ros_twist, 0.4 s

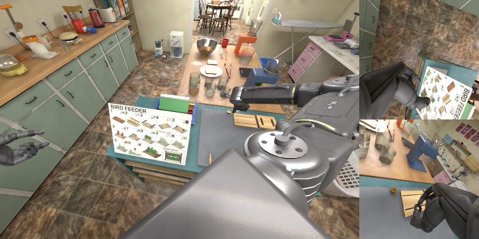R 313 -603 144, 0 0 -100, -3 -100 0, 7, tips 15 24 91, 15 51 92, 5 38 54, -8 34 49, -18 34 45. L 504 201 355, 22 -89 -40, 2 -41 91, 25, tips 13 -13 105, 13 -66 106, 6 -37 62, -8 -34 56, -18 -33 50. Base. Head -35 52. Camera 114 -44 683, 50 -35 -79, -57 -82 0

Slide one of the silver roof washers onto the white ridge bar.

right_twist: {linear: {x: 0.152, y: 0.106, z: 0.038}, angular: {x: 0.00, y: 0.02, z: 0.63}}
right_gripper: {position: 0.000}
right_thumb: {thumb_x: 0.000, thumb_y: 0.000, thumb_z: 0.000}
right_index: {index_x: 0.000, index_y: 0.000, index_z: 0.000}
right_middle: {middle_x: 0.000, middle_y: 0.000, middle_z: 0.000}
right_ring: {ring_x: 0.000, ring_y: 0.000, ring_z: 0.000}
right_little: {little_x: 0.000, little_y: 0.000, little_z: 0.000}
left_twist: {linear: {x: 0.000, y: 0.001, z: 0.000}, angular: {x: 0.00, y: 0.00, z: 0.00}}
left_gripper: {position: 0.025}
left_thumb: {thumb_x: 0.000, thumb_y: 0.000, thumb_z: 0.000}
left_index: {index_x: 0.000, index_y: 0.000, index_z: 0.000}
left_middle: {middle_x: 0.000, middle_y: 0.000, middle_z: 0.000}
left_ring: {ring_x: 0.000, ring_y: 0.000, ring_z: 0.000}
left_little: {little_x: 0.000, little_y: 0.000, little_z: 0.000}
cmd_vel: {linear: {x: 0.000, y: 0.000}, angular: {z: 0.000}}
head: {pan: 0.00, tilt: 0.00}
